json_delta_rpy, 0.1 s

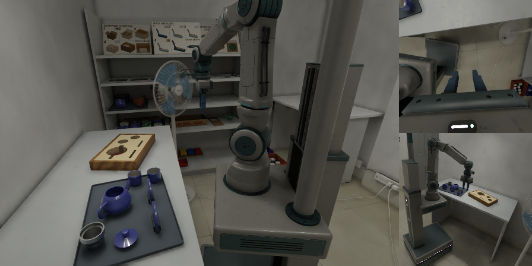R 240 -303 1017, 0 0 -100, 26 -96 0, 33. Base. Camera 164 627 1244, 9 -93 -36, -100 -9 -1

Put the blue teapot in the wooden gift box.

{"arm": {"position": {"x": 16.6, "y": 16.9, "z": -5.5}, "rotation": {"roll": -0.1, "pitch": 0.1, "yaw": 2.8}}}
